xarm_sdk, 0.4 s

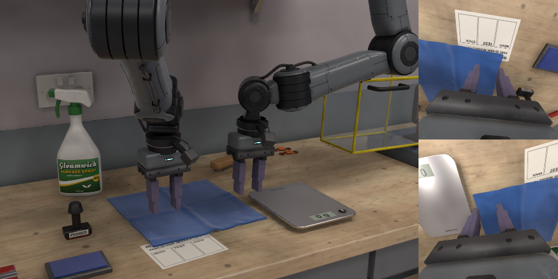R 83 19 79, 1 6 -100, 9 99 6, 37. L 98 221 79, 5 -2 -100, 9 100 -1, 38. Base. Camera -768 684 510, 80 -53 -29, -55 -83 0
right.set_servo_cartesian([82.8, 19.2, 78.8, 176.6, 0.0, 175.0])
right.set_gripper_position(337)
left.set_servo_cartesian([98.0, 221.4, 78.8, -179.3, 2.7, 174.7])
left.set_gripper_position(342)
base.move(0.0, 0.0, 0.0)

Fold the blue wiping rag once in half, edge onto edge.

right.set_servo_cartesian([64.0, 22.1, 39.3, 179.7, 0.1, 176.0])
left.set_servo_cartesian([84.0, 223.9, 38.5, -179.8, 0.1, 175.1])
base.move(0.0, -0.1, 0.0)
